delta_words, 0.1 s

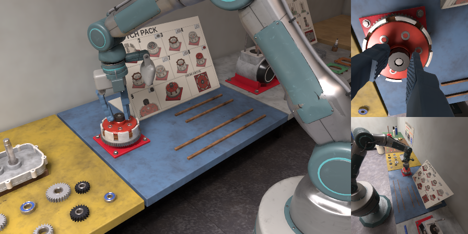R -148 491 811, 10 99 3, 96 -10 25, 30. Base. Camera 584, 1 52 85, 100 -1 0

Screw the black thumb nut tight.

R near 7 cw 25 close 30 B500500500
